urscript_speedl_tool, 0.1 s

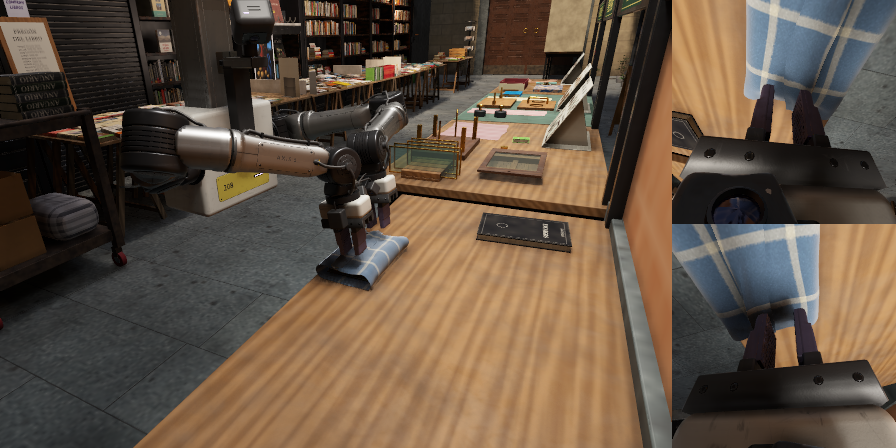R 23 399 798, 17 98 -9, 87 -19 -47, 23. L 87 397 921, 15 98 -12, -86 19 47, 23. Camera 472, -1 40 92, 100 3 0

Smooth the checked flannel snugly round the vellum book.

speedl(in_tool([0.024, 0.039, 0.014, 0.28, 0.00, 0.00]), a=5) # right
rq_move(192) # right
speedl(in_tool([0.011, -0.040, 0.013, -0.42, -0.08, 0.05]), a=5) # left
rq_move(192) # left
